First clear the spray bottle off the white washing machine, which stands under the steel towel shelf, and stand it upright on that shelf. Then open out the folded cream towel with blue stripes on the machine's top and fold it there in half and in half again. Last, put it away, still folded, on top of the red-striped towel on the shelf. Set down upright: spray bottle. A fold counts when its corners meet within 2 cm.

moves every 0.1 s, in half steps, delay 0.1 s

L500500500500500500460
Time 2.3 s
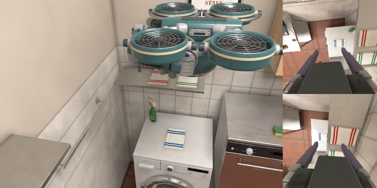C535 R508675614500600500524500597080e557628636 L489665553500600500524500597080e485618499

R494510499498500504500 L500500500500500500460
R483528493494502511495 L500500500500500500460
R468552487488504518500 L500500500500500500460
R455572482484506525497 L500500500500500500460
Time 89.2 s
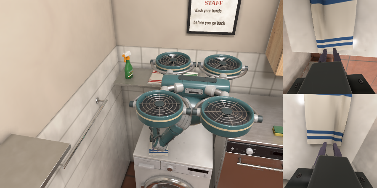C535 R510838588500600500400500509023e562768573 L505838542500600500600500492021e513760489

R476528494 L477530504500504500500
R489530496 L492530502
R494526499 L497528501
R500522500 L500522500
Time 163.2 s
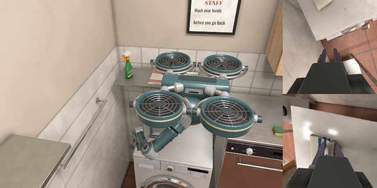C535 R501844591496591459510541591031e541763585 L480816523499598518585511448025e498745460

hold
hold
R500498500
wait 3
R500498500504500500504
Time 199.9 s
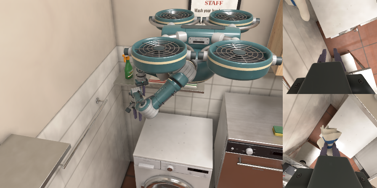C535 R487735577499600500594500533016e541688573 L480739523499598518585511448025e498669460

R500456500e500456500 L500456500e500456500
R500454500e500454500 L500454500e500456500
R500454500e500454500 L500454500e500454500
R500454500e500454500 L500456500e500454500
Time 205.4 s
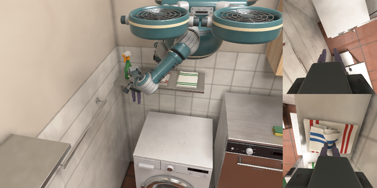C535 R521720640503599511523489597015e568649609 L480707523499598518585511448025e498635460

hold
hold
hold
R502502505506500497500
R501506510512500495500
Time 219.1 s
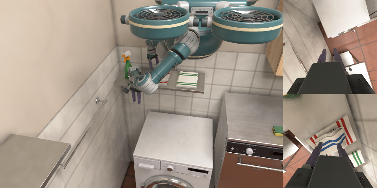C535 R512714638515599507580484558051e551649606 L480707523499598518585511448025e498635460

R481504481501542498500
R483504481502542496500
R483504481502540496500
R481504481502540496500
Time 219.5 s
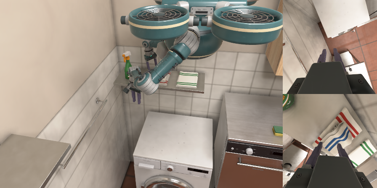C535 R509714635518598504592482536051e546648604 L480707523499598518585511448025e498635460

R481504481502540496500
R481504481502540496500
R481504481502540496500
R481504481502542496500
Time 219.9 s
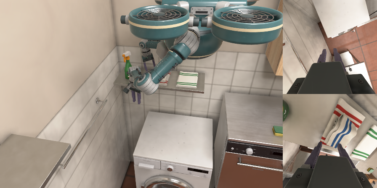C535 R505715631521598500597479509054e539646602 L480707523499598518585511448025e498635460

R481504481501540498503
R484504484503532499500
R490502490503524499500
R494500494
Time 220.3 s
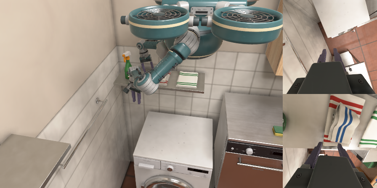C535 R501716627522597495595478480055e533644601 L480707523499598518585511448025e498635460

R496500498500504500500
hold
R500500500
hold
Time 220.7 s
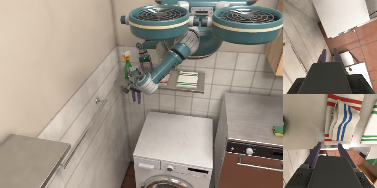C535 R501716626522597495595478477057e533643601 L480707523499598518585511448025e498635460

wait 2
L500502500
R500498500e502508501 L500508500e500508500
Re504520500 L500518500e500518500
Re505532498 L500526500e500528500
Re505540498 L500532500e500534500
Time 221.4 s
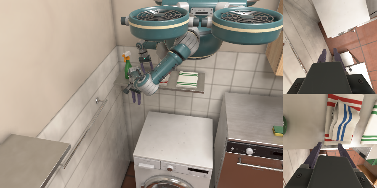C535 R501716626522597495595478477057e534647600 L480709523499598518585511448025e498638460

Re505542498 L500536500e500538500
Re504542500 L500538500e500540500
Re502542501 L500540500e500540500
Re501540503 L500538500e498540499
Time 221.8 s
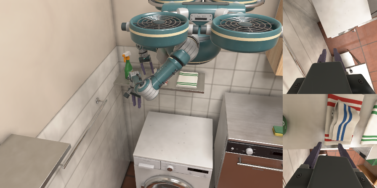C535 R501716626521598495595478477057e535656600 L480716523499598518585511448025e498646460

Re498536504 L500534500e498536499
R500502500e498528504 L500528500e500530500
Re498518504 L500520500e500520500
L500512500
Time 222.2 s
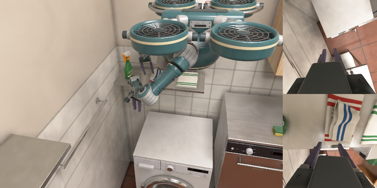C535 R501716626522597495595478477057e535661600 L480722523499598518585511448025e498652460

hold
hold
hold
R505500516
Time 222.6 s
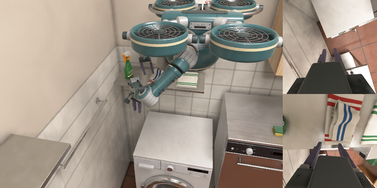C535 R501716626522597495595478477057e535662601 L480724523499598518585511448025e498653460

R509500534
R514498558499500497500
R516496570
R518494580
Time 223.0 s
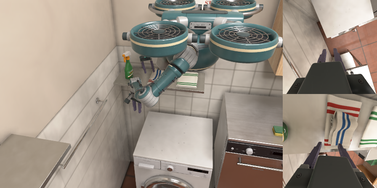C535 R503716634523597494594476477057e535659604 L480724523499598518585511448025e498653460

R516496579
R514498567501500498500
R510498549
R505498528
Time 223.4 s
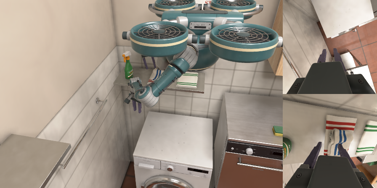C535 R506715648524597493594475477057e532649614 L480724523499598519585511448025e498653460

hold
hold
hold
hold
L500502500
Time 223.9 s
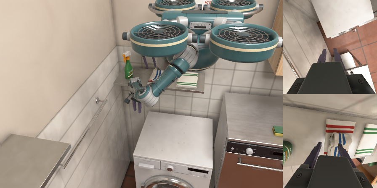C535 R506715651524597494594475477057e530644616 L480724523499598518585511448025e498653460

Re505518498 L500508500e500510500
R500498500e508532498 L500518500e500520500
Re510542499 L500526500e498528499
Re507542499 L500532500e498532499
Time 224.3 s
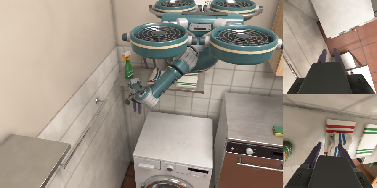C535 R506715651524597494594476477057e531647616 L480726523499598518585511448025e498655460

Re506544501 L500538500e500538500
Re504540502 L500538500e500540500
Re503538504 L500540500e500540500
R500500500e501532503 L500534500e500536500
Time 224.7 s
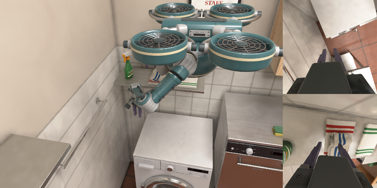C535 R506715651524597494594476477057e532656616 L480734523499598518585511448025e498662460

R500502500e501526503 L500528500e500530500
Re499518502 L500520500e500520500
L500512500e500512500
hold
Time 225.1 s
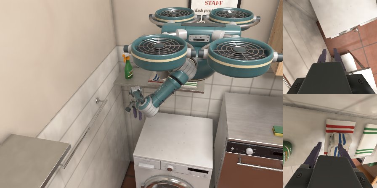C535 R506715651524597494594476477057e532662616 L480739523499598518585511448025e498668460

hold
R501502498500500500497
R500502500497494501497
R500502500496484503500
R499500502496474503500
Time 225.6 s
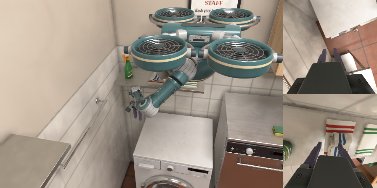C535 R506715651524597494594476478057e532662616 L480739523499598518585511448025e498668460

R500502500494466503500
R499500502492464502500
R499502502494462503500
R499502502494462503495
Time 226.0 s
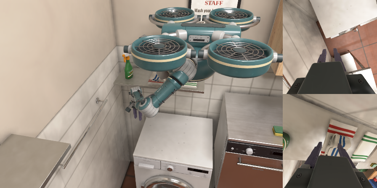C535 R506715651523597495597477500054e533662617 L480739523499598518585511448025e498669460

R500502500493462505493
R499500502491462504500
R499502502494462503500
R499502502494464503500
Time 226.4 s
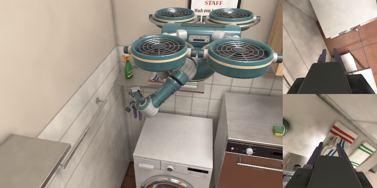C535 R506716651522598496593481530047e535663618 L480739523499598518585511448025e498669460

R499502502493462505496
R499502502494462503500
R500502500494462503500
R500502500494464503500
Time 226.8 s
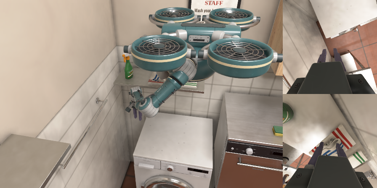C535 R506716652520598497583485554043e536664618 L480739523499598518585511448025e498669460

R499502502491464504496
R499502502492462502500
R499500502494462503500
R500502500494462503500
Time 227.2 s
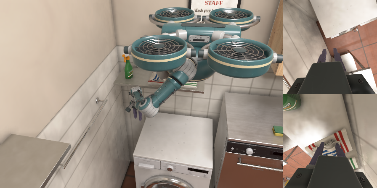C535 R505716652519598497569490572039e537664619 L480739523499598518585511448025e498669460

R500502500493462505495
R498502499493462505500
R497502501494462503500
R499502502492464502500
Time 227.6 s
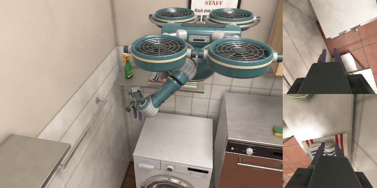C535 R505716652517599497547495588034e539664620 L480739523499598518585511448025e498669460

R501504503494466503500
R500516500495476504500
R500532500498486504500
R501544498
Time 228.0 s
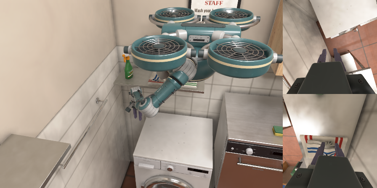C535 R505719652515599496525500597034e540664620 L480739523499598518585511448025e498669460

R500546500
R500538500
R500526500501500503500
R500514500
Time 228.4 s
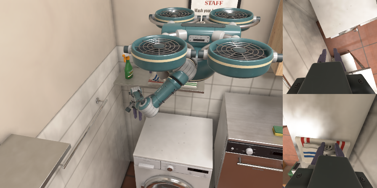C535 R505727652515599496524500597034e540665619 L480739523499598518585511448025e498669460

R500506500
hold
hold
R500500500500502500490
R501500503
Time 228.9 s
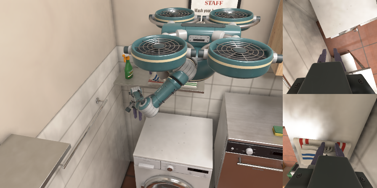C535 R505728652514599496524501597034e540666619 L480739523499598518585511448025e498669460

R502500501500500496500
R504500500498500492500
R505500498497500489500
R508500498498500487500
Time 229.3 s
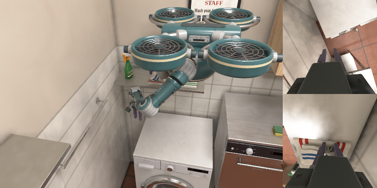C535 R506728652517598495525501597024e537663619 L480739523499598518585511448025e498669460

R511502497497500485500
R513502498495500484500
R514500496495500484500e443432492
R509498496e458448493
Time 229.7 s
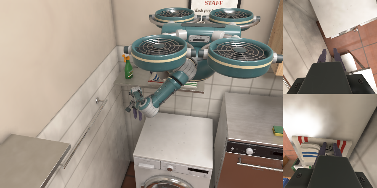C535 R508729652526596493525501597024e532658618 L480739523499598518585511448025e498669460

R506498497e480474496
R503500499501500498500
hold
hold
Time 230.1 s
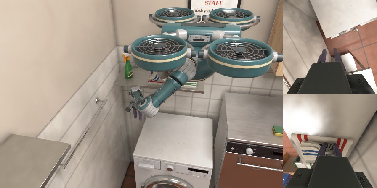C535 R509728651531595492525500597024e526651617 L480739523499598518585511448025e498668460

hold
R500500500500500500490
R500500500500500500490
R500500500500500500490
R500500500500500500491
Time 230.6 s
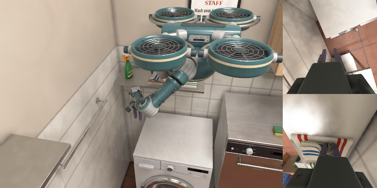C535 R509728651531595492525500597014e526651617 L480739523499598518585511448025e498668460

R500500500500500500493
hold
hold
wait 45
R497502505504500500500e525534500
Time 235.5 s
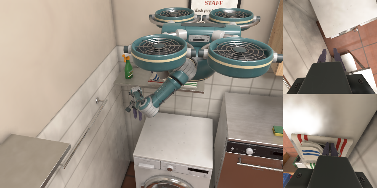C535 R509728651531595492525500597005e526651617 L480739523499598518585511448025e498668460

R499500506510500503500e551570503
R505496507519500503500
R507492508525500504500
R503494506528500504500
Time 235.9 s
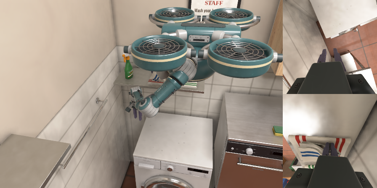C535 R509728652529596501524492597005e534662618 L480739523499598518585511448025e498668460

R502496508528500499500
R501496510529500497500
R501498510529500497500
R501498507520500497500
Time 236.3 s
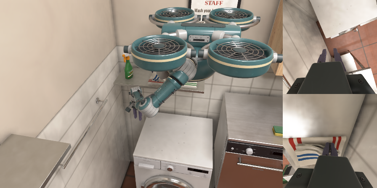C535 R510727654529593522524470592005e542671616 L480739523499598518585511448025e498668460

hold
hold
hold
R502500505513500498500
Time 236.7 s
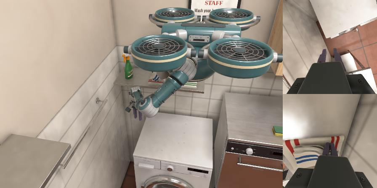C535 R510727655529592526524467591005e543671615 L480739523499598518585511448025e498668460

R504500509523500496500
R503500511528500495500
R502500513529502493500
R502500513529502493500
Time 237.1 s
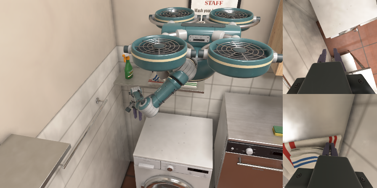C535 R511727656532586539523453585005e544673614 L480739523499598518585511448025e498668460

R503500511527502492500
R502500508523500495500
R501500507518500496500
hold
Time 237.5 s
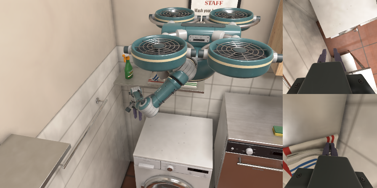C535 R511727658536577553522438575005e543675612 L480739523499598518585511448025e498668460

hold
hold
R502500501513500498500
R503498504523500496512
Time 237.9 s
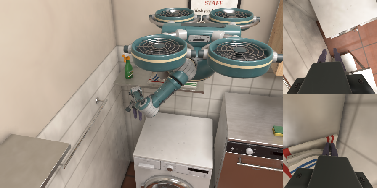C535 R511727659536575555521436574005e542675611 L480739523499598518585511448025e498668460

R501500503518498496500
R500498504
R501496503
R503494504
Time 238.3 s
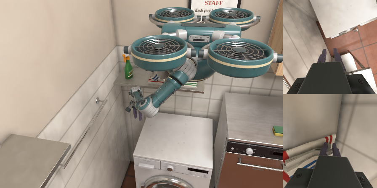C535 R511726660537568563519428567017e542676610 L480739523499598518585511448025e498668460

R503496504
R502498505
R497498505501498503500
R491498504502496505500
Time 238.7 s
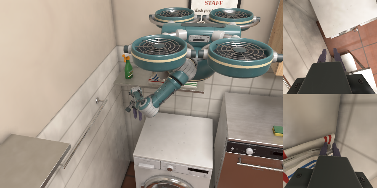C535 R511725660536569563520428567017e543676610 L480739523499598518585511448025e498668460

R488498505502492508500
R485498507504490509500
R483496507503490511500
R484494505501490510500
